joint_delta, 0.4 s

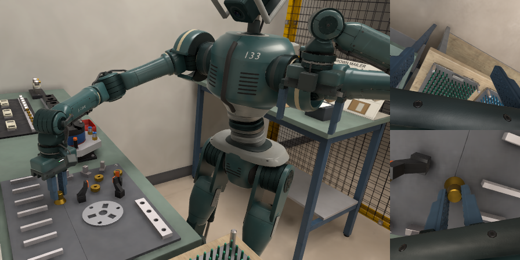R joints 69 25 -70 56 -112 88 -75, 594 -215 29, 0 0 -100, 97 23 0, 19. L joints 131 80 -94 137 -57 109 -118, 253 291 302, 0 0 -100, 0 100 0, 110. Torso joints 467. Base. Camera 934 519 536, -72 -58 -38, -64 76 6

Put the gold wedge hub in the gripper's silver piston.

R510514504526507519509481 L500500500501500500500500 B500500500
